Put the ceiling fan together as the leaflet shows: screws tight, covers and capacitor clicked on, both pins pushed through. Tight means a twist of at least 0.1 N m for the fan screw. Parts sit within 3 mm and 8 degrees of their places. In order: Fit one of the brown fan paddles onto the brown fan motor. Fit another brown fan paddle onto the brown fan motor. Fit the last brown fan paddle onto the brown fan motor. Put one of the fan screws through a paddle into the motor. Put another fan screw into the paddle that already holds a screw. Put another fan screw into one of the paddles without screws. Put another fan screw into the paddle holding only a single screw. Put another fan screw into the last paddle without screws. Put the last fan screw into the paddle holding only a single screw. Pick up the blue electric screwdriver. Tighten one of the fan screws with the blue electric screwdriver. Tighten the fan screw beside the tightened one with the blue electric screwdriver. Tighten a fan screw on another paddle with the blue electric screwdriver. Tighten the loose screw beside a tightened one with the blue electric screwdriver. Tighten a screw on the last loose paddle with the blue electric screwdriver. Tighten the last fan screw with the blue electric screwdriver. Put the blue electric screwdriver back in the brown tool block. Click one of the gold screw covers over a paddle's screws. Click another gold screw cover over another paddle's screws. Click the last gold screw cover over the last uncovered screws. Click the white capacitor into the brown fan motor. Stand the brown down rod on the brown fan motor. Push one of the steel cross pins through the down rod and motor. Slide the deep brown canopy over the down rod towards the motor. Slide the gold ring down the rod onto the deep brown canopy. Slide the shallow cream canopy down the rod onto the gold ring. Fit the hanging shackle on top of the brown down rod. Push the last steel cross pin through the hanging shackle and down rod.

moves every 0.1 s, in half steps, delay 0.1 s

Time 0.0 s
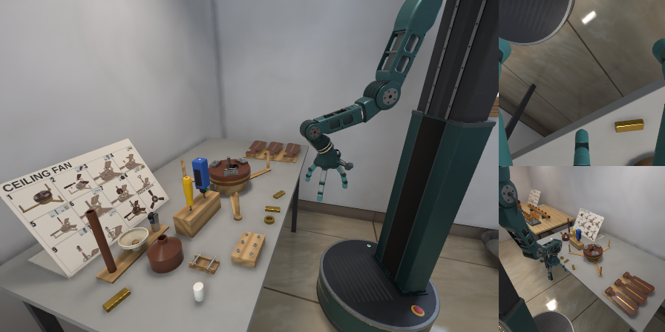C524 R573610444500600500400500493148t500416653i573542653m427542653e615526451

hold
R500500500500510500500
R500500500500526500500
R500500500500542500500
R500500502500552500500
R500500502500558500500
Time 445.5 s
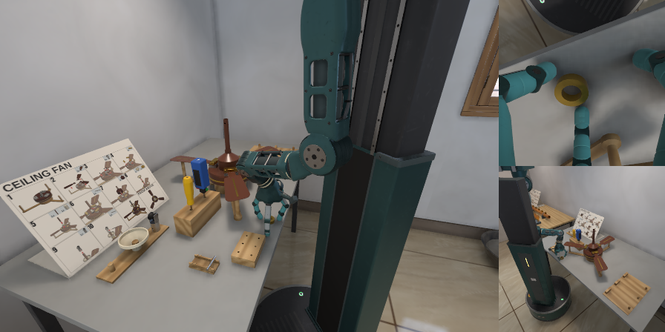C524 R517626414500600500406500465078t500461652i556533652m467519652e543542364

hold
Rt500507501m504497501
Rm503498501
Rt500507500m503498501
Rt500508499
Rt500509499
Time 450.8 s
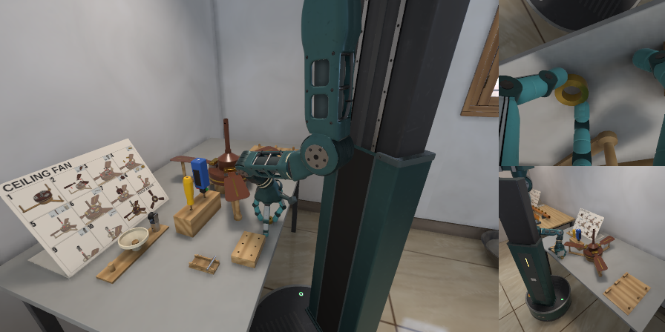C524 R516624413499600501406499465064t500474652i556533652m473515655e544542363

R500478500
R500486500
hold
hold
hold
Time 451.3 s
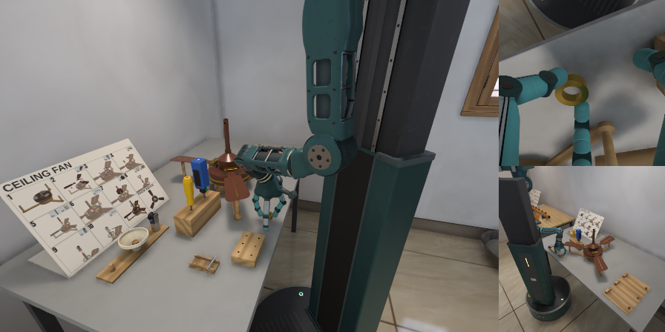C524 R516620413499600501406499465064t500474652i556533652m473515655e545542363

R498468500
R498434500500498500500
R495410508500490502500
R488402521498482502500
R479406543498474500500
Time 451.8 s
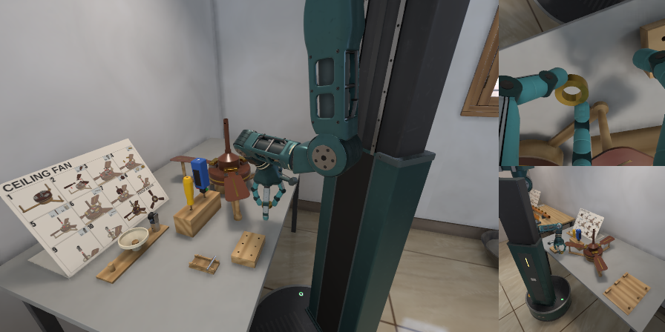C524 R515604415498600500409498459064t500474652i556533652m473515655e546542361

R467414562498468500500
R462420575498468500500
R460424579498470500500
R462426579500470500500
R462424581500470500500
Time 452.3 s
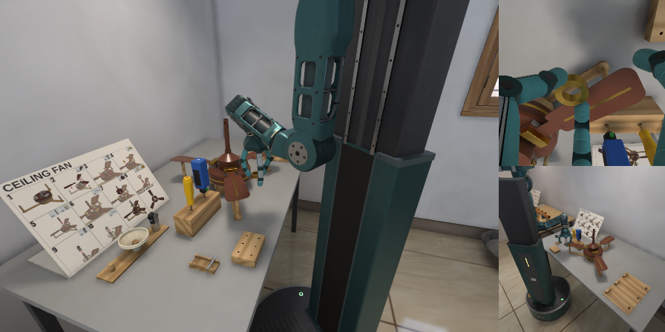C524 R505583433498600498423497436064t500474652i556533652m473515655e534543374

R462420581500470502500
R462418581500472502500
R462420579500472502500
R460422577500472500500
R462424577500472502500
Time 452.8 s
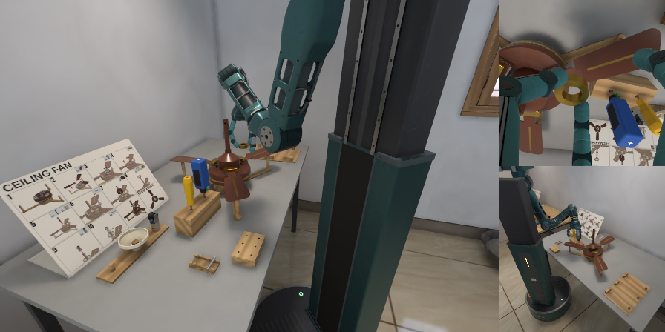C524 R495562454498600497443496418064t500474652i556533652m473515655e519538395

R462426577500470502500
R460426577500470502500
R458426577500468502500
R460430577500466504500
R464440573500466504500
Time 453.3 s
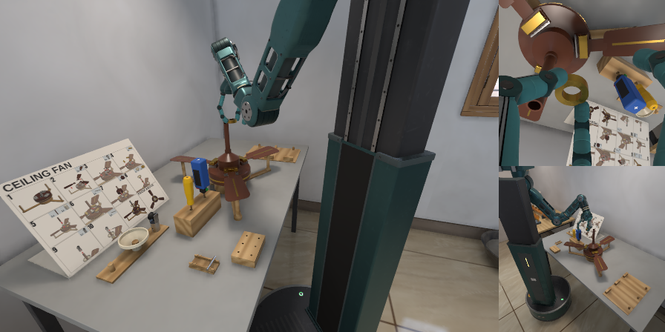C524 R485543474497600494468494405064t500474652i556533652m473515655e508525417

R476468554500472504500
R486496531502480502500
R493508510502490502500
hold
hold
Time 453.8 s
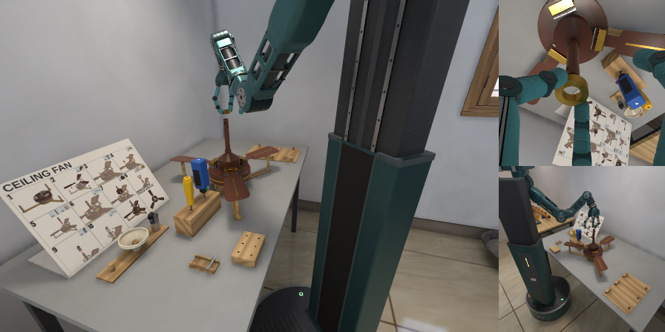C524 R481540482496600494484493402064t500474652i556533652m473515655e507520422

R500500500
R500502502
R498510500
R496520496500500502500
R496524496
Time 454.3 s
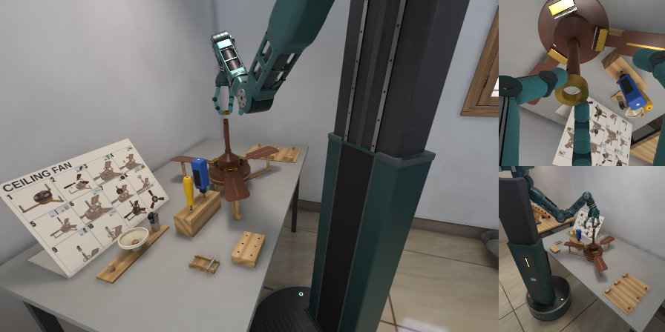C524 R480542482496600494483493402064t500474652i556533652m473515655e507521421

R496522498
R498518502
R498514502
R500512502
R498510498
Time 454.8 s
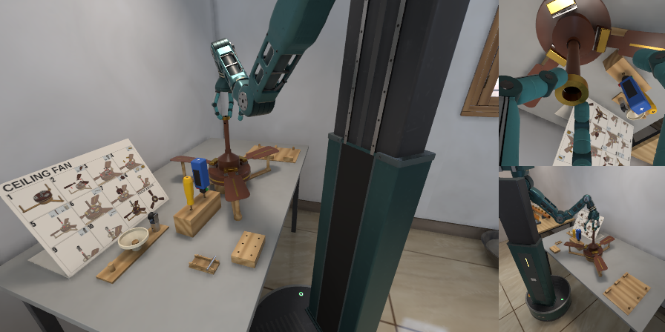C524 R480546482495600494484493402064t500474652i556533652m473515655e508523420

R500506498
hold
hold
R500520500
R500538500504500502500
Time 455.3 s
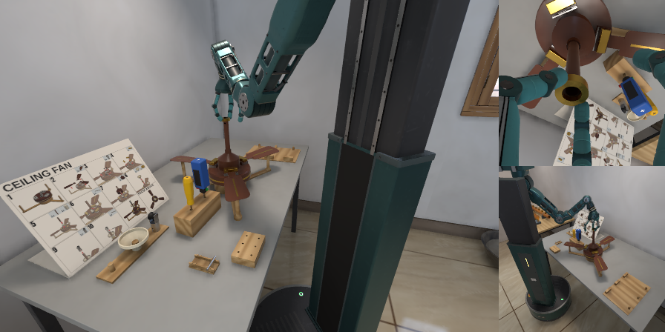C524 R480548482495600494483493402064t500474652i556533652m473515655e508523419

R500544498509500511500
R500540498515502519500
R502538496520502526500
R504536496524502528500
R506532496524502528500
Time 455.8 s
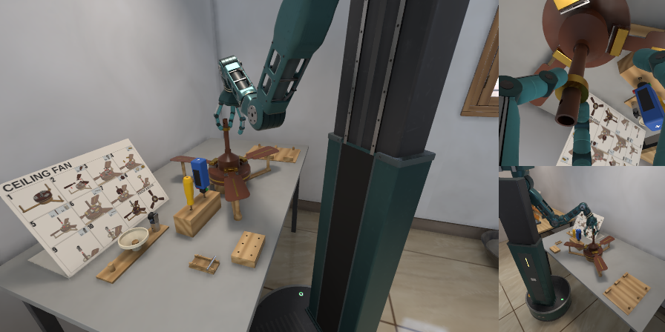C524 R480559482479597508483504402064t500474652i556533652m473515655e517533408

R506530496520504526500
R504524496517502519500
R500516498511502513500
R500508500
hold
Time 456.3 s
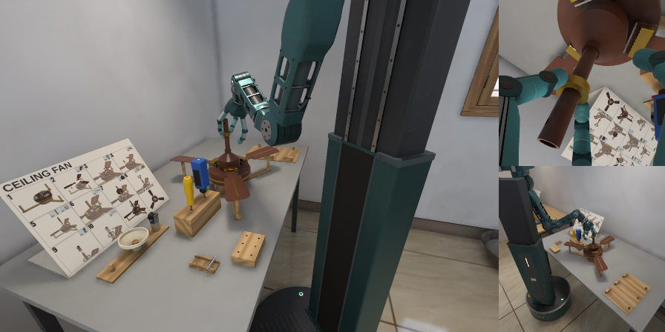C524 R480564482465591520479514403064t500474652i556533652m473515655e523538398

hold
hold
R500510498506500506500
R500520498511500513500
R502532498511502515500
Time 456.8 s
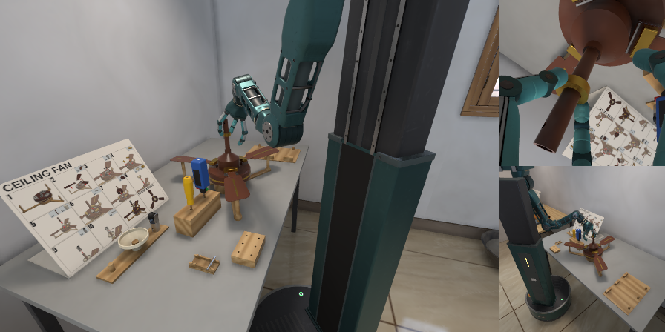C524 R480566482461589524479516404064t500474652i556533652m473515655e525539395

R502538502509502511500
R504542502506500506500
R504542502
R502540500
R500536500
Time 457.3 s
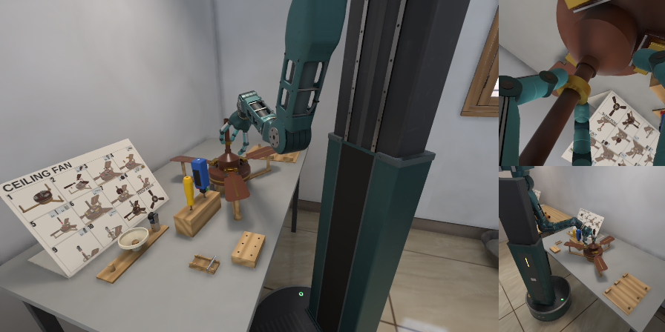C524 R481576482456586527477519404064t500474652i556533652m473515655e528541390

R500526500
R498518500
R498514500
R500512500
R500508500
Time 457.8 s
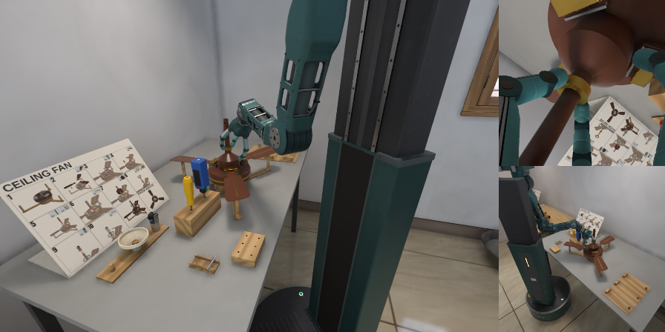C524 R480581482456586528477519405064t500474652i556533652m473516655e528541389

hold
R500502498
hold
Rt500499501m505497499
Rt500499500m502499500
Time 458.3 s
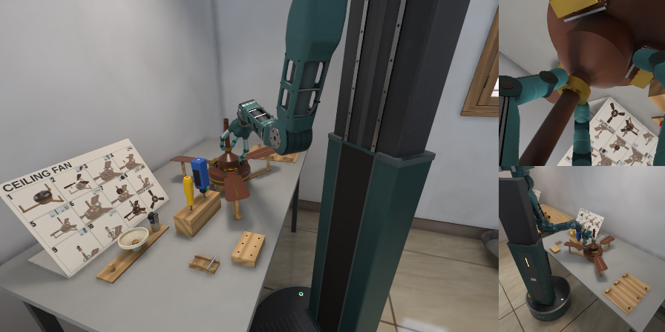C524 R480582482456585528477519405065t500474652i556533652m473516655e528541389

Rm499500500
Rt500500499i501501500m498501500
Rt500499500i502501500m498501500
Rt500498500i503502500m498501500
Rt500493500i505503500m495503499
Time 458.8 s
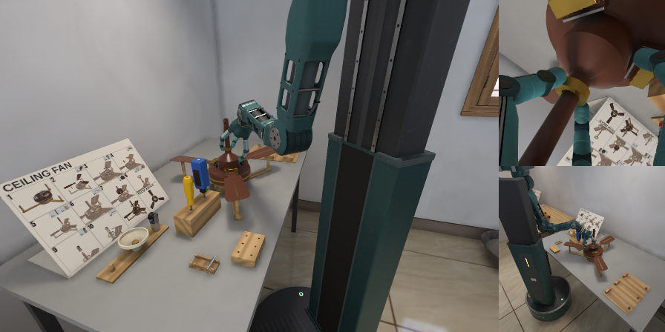C524 R480582482456586527477519404069t500472652i558533652m471517655e528541389

Rt500486500m492505498
Rt500486500i501501500m490506498
Ri498499500m493504498
Ri497498500m497502499
Ri496498500
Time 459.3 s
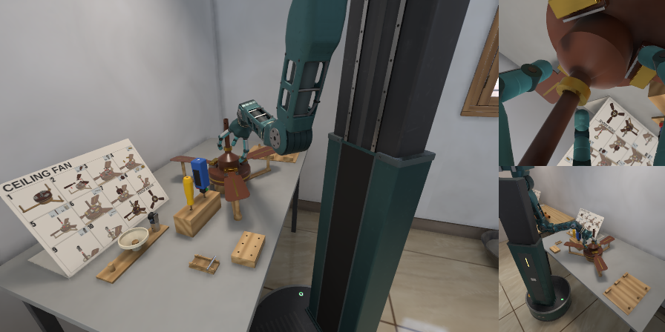C524 R480582482456586528477519404088t500456652i559534652m461522652e528541389

Ri496498500
Ri496498500
Ri496498500
Ri496498500
Ri496498500
Ri496497500
Ri495497500
Ri495497500
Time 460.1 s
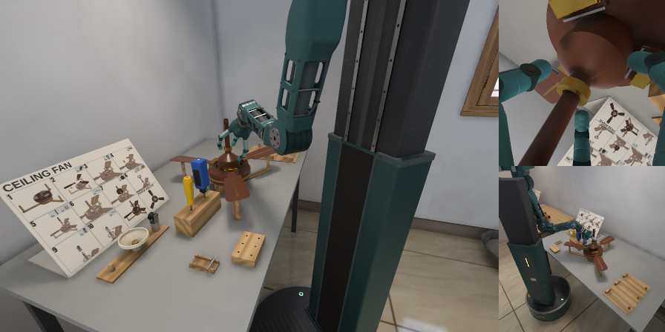C524 R480582482456586528477519405081t500456652i550529652m461522652e528541389

Ri496498500
Ri496498500
Ri496498500
Ri496497500
Ri496497500
Ri496497500
